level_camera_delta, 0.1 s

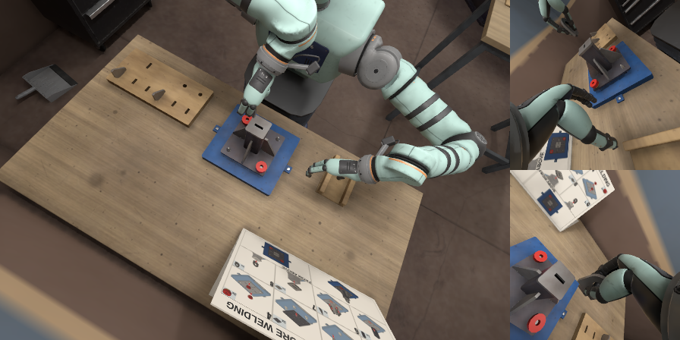R 43 483 305, -15 98 10, -53 1 -85, 0, tips 14 33 104, 18 46 105, 4 45 105. L 260 572 176, 0 100 0, 99 0 -16, 70, tips 13 2 105, 18 -81 106, 3 -81 105. Base. Camera 690, 11 95 30, 99 -12 0

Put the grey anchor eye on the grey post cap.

R522507486499495500499t502522490i498485493m500493497 L500500500500500500501i500500500m500500500 B500500500
